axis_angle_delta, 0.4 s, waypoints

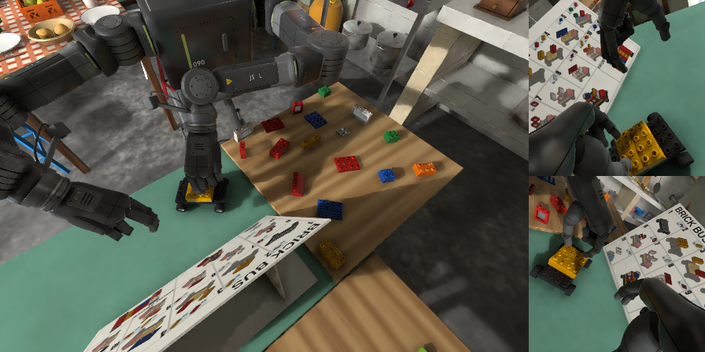R 510 -330 111, 0 0 -100, 54 84 0, 83, tips 15 -2 124, 24 96 126, 6 96 125, -10 40 66, -21 39 60. L 462 -162 79, 0 0 -100, -89 45 0, 17, tips 15 -24 124, 16 -70 126, 6 -43 75, -10 -40 66, -21 -39 60. Base. Camera 814 -164 592, -49 23 -84, 43 90 -1

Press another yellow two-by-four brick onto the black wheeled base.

right gripper: 8.4; thumb: 0.0 0.0 0.0; index: 0.0 0.0 0.0; middle: 0.0 -0.1 0.0; ring: 0.0 0.0 0.0; little: 0.0 0.0 0.0
left position: 0.0 0.0 0.0; gripper: 0.6; thumb: 0.1 -1.2 -0.2; index: 0.1 1.4 -0.3; middle: 0.0 -0.1 0.0; ring: 0.0 0.0 0.0; little: 0.0 0.1 0.0
base: 0.0 0.0 0.0
